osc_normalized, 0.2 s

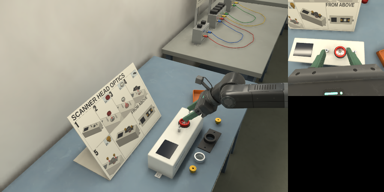R 639 93 964, 61 17 -77, 27 -96 0, 60. Base. Camera 287 805 1666, 50 -61 -62, -79 -62 -3

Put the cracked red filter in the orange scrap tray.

[0.080, -0.044, -0.167, 0.001, -0.004, -0.028, -0.08, 0.000, 0.000, 0.000]
